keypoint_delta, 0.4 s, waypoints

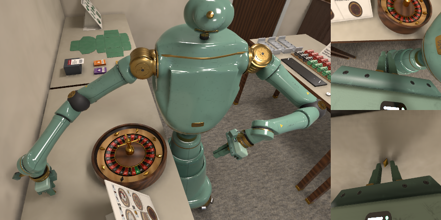R -469 890 429, 1 100 0, -37 0 93, 25. L 234 732 515, -66 75 1, 3 0 100, 4. Base. Camera 1754, 2 68 73, 100 -3 0

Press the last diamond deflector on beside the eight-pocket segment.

R500507500500500500500500500 L500500500500500505500500496 B500500500
